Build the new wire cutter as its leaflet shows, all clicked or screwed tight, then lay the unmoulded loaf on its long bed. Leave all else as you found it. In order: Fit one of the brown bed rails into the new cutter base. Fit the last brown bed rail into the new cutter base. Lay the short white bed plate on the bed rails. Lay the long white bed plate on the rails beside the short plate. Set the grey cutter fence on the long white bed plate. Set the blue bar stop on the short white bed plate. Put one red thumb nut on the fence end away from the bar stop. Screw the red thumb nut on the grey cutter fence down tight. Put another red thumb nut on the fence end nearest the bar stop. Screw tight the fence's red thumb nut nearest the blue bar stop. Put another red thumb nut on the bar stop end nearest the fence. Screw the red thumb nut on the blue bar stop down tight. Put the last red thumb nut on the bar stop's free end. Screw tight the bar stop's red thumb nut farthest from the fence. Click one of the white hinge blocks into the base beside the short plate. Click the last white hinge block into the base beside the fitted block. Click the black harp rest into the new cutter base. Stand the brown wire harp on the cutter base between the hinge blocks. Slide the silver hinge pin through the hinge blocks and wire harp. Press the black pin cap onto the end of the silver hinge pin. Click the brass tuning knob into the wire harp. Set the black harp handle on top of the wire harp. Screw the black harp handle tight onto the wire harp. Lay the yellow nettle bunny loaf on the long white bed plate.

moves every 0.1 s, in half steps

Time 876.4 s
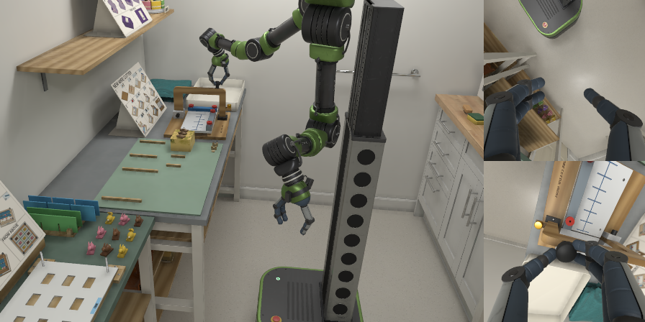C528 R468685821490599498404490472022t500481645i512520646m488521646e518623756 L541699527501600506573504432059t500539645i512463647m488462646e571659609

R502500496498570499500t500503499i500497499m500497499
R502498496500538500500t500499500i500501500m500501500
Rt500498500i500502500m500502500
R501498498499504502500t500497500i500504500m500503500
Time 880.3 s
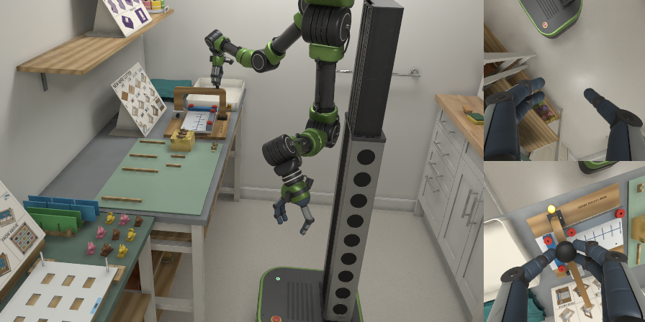C528 R467685821496599490464490407022t500481645i512520647m488520646e524634749 L541699527501600506573504432059t500539645i512463647m488462646e571659609

R504498497501606498500
R504498497502604501500
R502498496500604500500
R502498496500604500500
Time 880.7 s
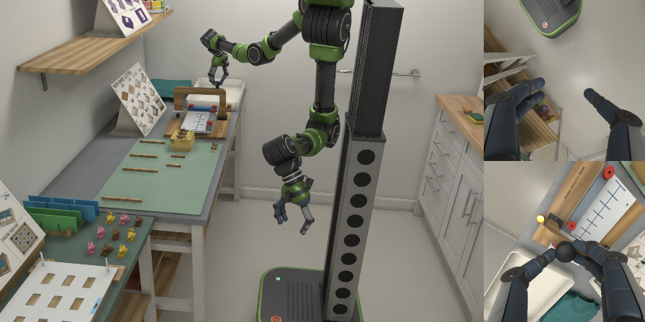C528 R467685820491600495417490445022t500480645i512520647m488519646e519627753 L541699527501600506573504432059t500539645i512463647m488462646e571659609

R502498496500606500500
R502498496500600500500t500509497i500492498m500493498
R502498496500570500500t500503499i500497499m500498499
R502498496498538499500t500499500i500501500m500501500
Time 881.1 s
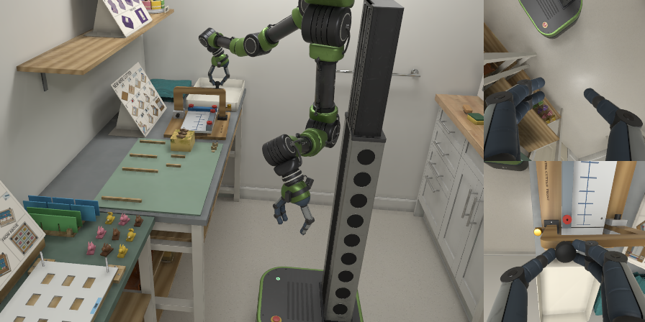C528 R467685820490600500401490497023t500480645i512520647m488519646e516619758 L541699527501600506573504432059t500539645i512463647m488462646e571659609

Rt500498500i500503500m500502500
R504498497500504500500t500497500i500504500m500503500
Rt500496500i500505500m500505500
Rt500495500i500505500m500505500
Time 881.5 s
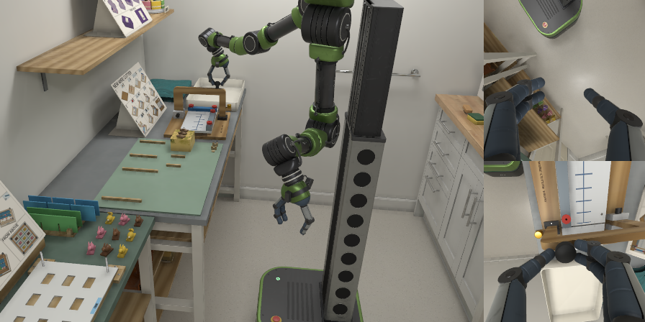C528 R467685820491600501401491504030t500476645i512524647m488523646e516618759 L541699527501600506573504432059t500539645i512463647m488462646e571659609

Ri500503500m500504500
hold
hold
R501498498500492500500t500499500
